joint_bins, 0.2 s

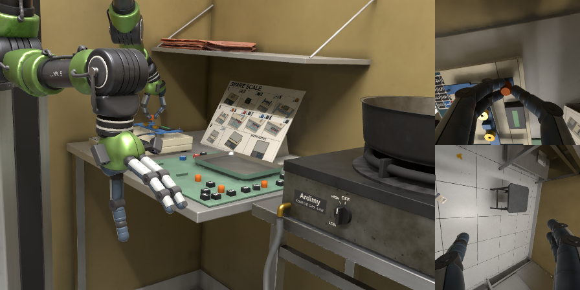R joints 35 -22 118 0 -100 0, 335 -397 148, 48 -34 -81, 66 -47 59, 126, tips 0 -75 146, 12 74 147, -12 74 147. L joints 96 36 42 35 -66 103, 62 820 113, -7 -5 -100, 86 51 -9, 9, tips 0 14 144, 12 -12 146, -12 -13 146. Torso joints 843. Base. Camera 498 -1076 423, -8 97 -21, 99 9 5

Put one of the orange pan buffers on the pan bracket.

128 128 128 128 128 128 255 128 128 128 128 128 128 128 128 128 128 129 122 129 132 125 0 128 128 128 128 128 128 128 128 128 128 128 128 128
